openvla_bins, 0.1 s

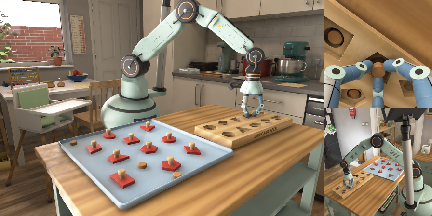R 394 23 1038, 0 97 26, 75 -17 63, 20, tips 0 -17 146, 16 9 146, -16 9 146. Base. Camera 1224, 0 -97 -26

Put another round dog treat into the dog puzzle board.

128 128 128 128 128 128 9 128 124 129 131 130 130 124 130 130 128 128 128
